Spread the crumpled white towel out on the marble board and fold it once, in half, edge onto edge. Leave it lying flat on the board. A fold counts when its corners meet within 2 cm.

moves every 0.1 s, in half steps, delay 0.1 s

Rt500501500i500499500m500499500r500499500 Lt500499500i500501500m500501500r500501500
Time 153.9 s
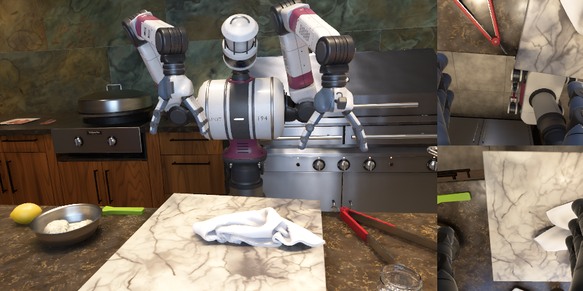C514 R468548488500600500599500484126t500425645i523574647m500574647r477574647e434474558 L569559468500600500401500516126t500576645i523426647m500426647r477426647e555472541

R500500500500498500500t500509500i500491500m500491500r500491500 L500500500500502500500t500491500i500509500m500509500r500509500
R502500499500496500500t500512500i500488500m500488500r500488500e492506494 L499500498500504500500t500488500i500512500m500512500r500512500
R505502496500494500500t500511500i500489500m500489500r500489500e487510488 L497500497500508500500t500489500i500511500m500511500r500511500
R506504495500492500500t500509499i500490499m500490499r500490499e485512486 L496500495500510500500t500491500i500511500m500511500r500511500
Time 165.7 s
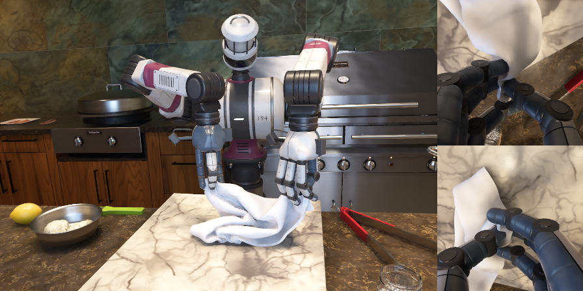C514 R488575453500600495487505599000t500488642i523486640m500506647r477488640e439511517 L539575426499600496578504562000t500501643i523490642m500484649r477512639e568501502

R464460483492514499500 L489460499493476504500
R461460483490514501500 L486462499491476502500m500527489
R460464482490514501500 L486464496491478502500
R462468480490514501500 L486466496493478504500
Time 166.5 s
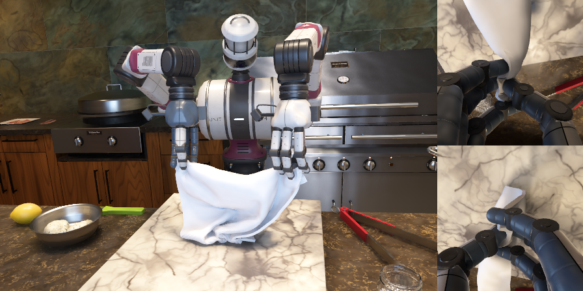C514 R473560446498599484506516598000t500488642i523486640m500506648r477488640e433505523 L534560425497599484554515583000t500500643i523490642m500483649r477512639e564493508

R493496495 L499496498m500528489
hold
hold
Lt500477484
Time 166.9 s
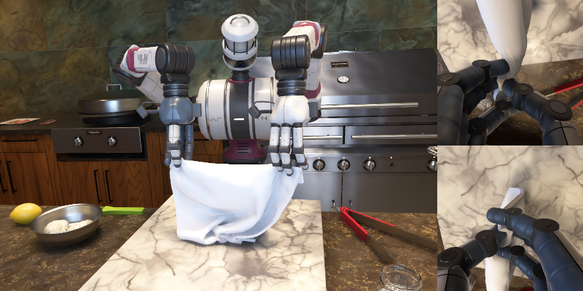C514 R471559445498598483508517598000t500488642i523486640m500506648r477488640e432504523 L534559425498598482551516584000t500500642i523490643m500483649r477512639e563493509

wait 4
R500498500 L500500500
R499494498497502500500 L499494498498498501500
R495488497496502501500 L496488498497496503500
R490482495493504501500 L496480498494494505500
R488474492490506501500 L495474497491490508500
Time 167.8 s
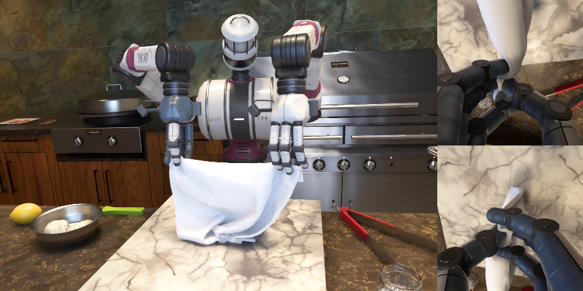C514 R471557445497598481508519598000t500488642i523486640m500506648r477488640e432504524 L533557424497598481550518585000t500500642i523490643m500483649r477513639e563492509

R485466489486510502500 L495464494488486508500
R484458488483512502500 L492458491487484509500
R483456483483512502500 L489454488485484510500i500502499
R482454479483512502500 L490456485484484512500
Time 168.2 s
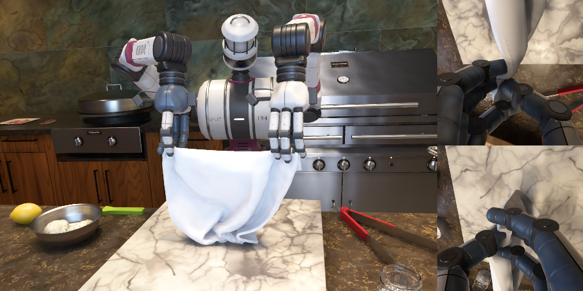C514 R468550442495596472514528595000t500488642i523486639m500506648r477488640e431500527 L532550423493596473541527587000t500499642i523490643m500482649r477513639e564488513

R482456476481510503500 L490456482484484512500
R483454478481510503500 L491454481485486510500r500501500
R482454476481508503500 L490452480484488509500m500530488
R483454475481508503500 L490456480483490507500
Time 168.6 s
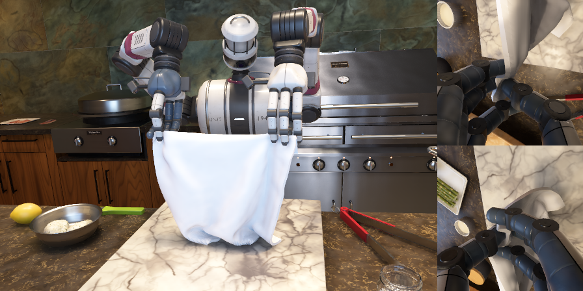C514 R464541437491591460521541589000t500488642i523486639m500506648r477488640e431497529 L530540419489592461528540587000t500499642i523490643m500482650r477513639e563485517

R482454473484506503500 L490456477484492506500
R482456473484504503500 L490456474484496506500
R482458470483502505500 L489458470484498506500
R479456467483500505500 L488456465483500505500
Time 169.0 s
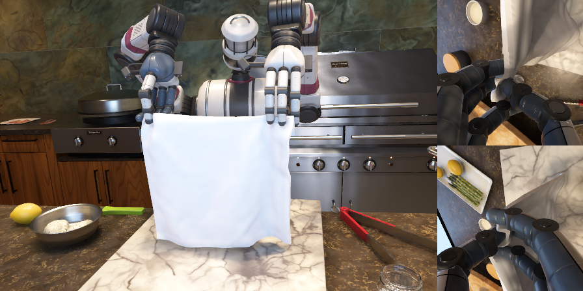C514 R460531432487586450523551583000t500488642i523486639m500506648r477488641e433495530 L527531414487586450521552583000t500498642i523490643m500482650r477513639e562484518

R481456466483500505500 L488458462483502502500
R481458466483500505500 L491462463484502503500i500503499
R482464470486500505500 L492466467487502503500
R485470476488500505500 L493470471489500502500
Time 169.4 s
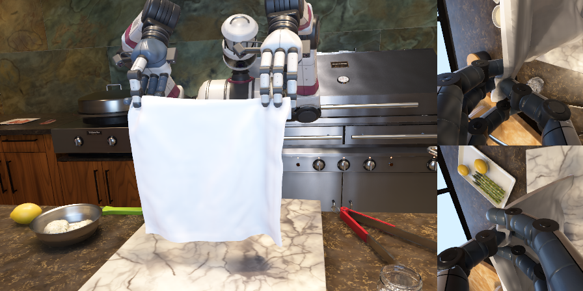C514 R457521424484579440521562576000t500488642i523486639m500506648r477488641e435494530 L524521406484579440519562576000t500498642i523489643m500481650r477513639e560487515

R489480481491500502500 L496480480492500499500
R491488487493500501500 L498488486494500500500
R495494494 L501494492
R496498498
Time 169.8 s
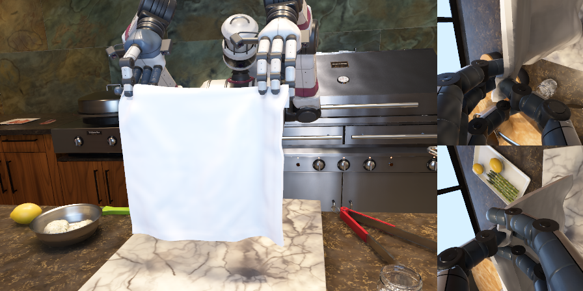C514 R455516420483574435519567572000t500488642i523486640m500506648r477489641e437494529 L522516402483575436519566572000t500498642i523489643m500481650r477513639e558490512

hold
L504502499
hold
hold
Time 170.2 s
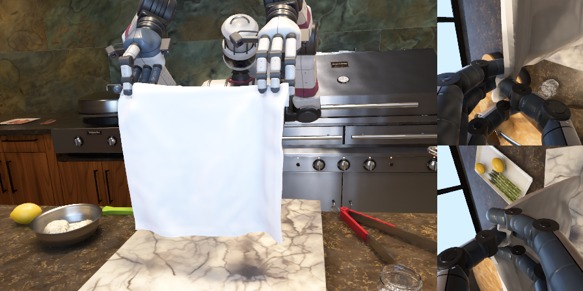C514 R454516420483574435519567571000t500488642i523486640m500506648r477489641e437494529 L522516402483574435519567572000t500498642i523489643m500481650r477513639e558491512

hold
hold
hold
hold
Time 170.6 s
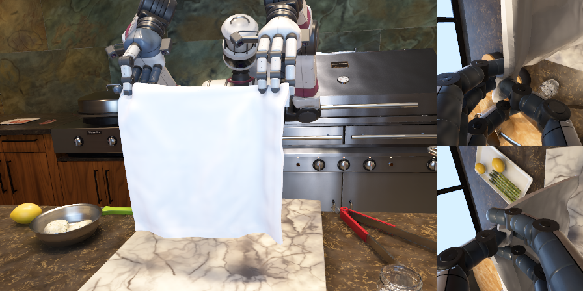C514 R455516420483574435519567571000t500488642i523486640m500506648r477489641e437494529 L522516401483574435519567572000t500498642i523489643m500481650r477513639e558491512

hold
hold
hold
hold
